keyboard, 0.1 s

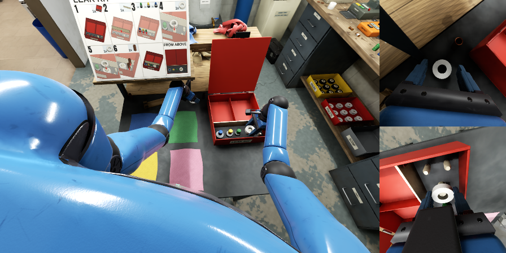R 334 753 414, -21 98 -2, 7 0 -100, 51. L 22 782 665, 39 84 38, 69 0 -72, 72. Base. Head 26 60. Camera 825, 0 87 50, 100 0 0

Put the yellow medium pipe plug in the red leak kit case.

R> f2 x11
